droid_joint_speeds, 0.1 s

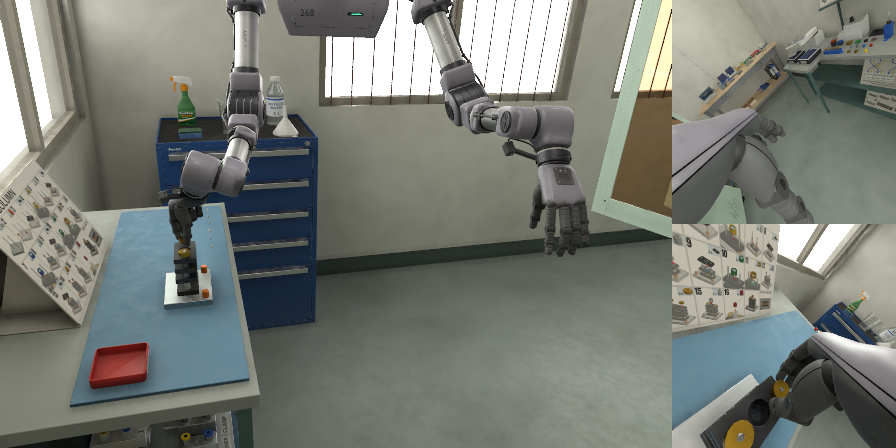R joints 14 -1 66 -22 -110 144, 375 -347 141, 0 0 -100, -82 -57 0, 21, tips 15 27 125, 22 64 125, 5 62 125, -12 43 56, -28 41 50. L joints 21 21 78 22 -63 -5, 592 425 269, 0 0 -100, -100 0 0, 96, tips 15 12 123, 26 -105 124, 5 -106 125, -16 -106 122, -40 -102 103. Torso joints 777. Base. Camera 1528 0 703, -91 2 -41, 0 100 3

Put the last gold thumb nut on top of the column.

[-0.55, -0.18, 0.58, -0.93, 0.86, -1.72, 0.77, 0.000, -0.015, 0.011, 0.000, 0.013, 0.010, 0.000, 0.014, 0.011, 0.000, 0.000, 0.000, 0.000, 0.000, 0.000, 0.01, -0.01, -0.01, 0.00, 0.00, 0.00, 0.00, 0.000, 0.000, 0.000, 0.000, 0.000, 0.000, 0.000, 0.000, 0.000, 0.000, 0.000, 0.000, 0.000, 0.000, 0.000, 0.000, 0.000, 0.000, 0.00]
